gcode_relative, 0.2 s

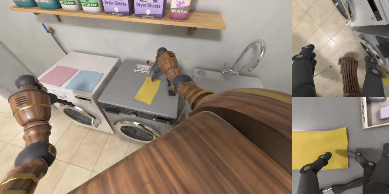R 705 -468 38, 14 14 -98, 63 -77 -2, 43, tips 0 -33 145, 23 103 129, 0 28 146, -23 102 130. L 699 236 90, 0 0 -100, 0 -100 0, 126, tips 0 76 145, 23 -74 147, 0 -74 147, -23 -74 147. Camera 116 -39 675, 54 -32 -78, -51 -86 0

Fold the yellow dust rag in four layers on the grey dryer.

T1 G91 G1 X-0.3 Y-0.1 Z-11.9 A0.0 B0.0 C0.0 S36.9
T1 M100 (thumb) 0.0 -1.3 1.1
T1 M100 (index) 0.0 1.5 -1.0
T1 M100 (middle) 0.0 6.3 1.8
T1 M100 (ring) 0.0 1.2 -1.4
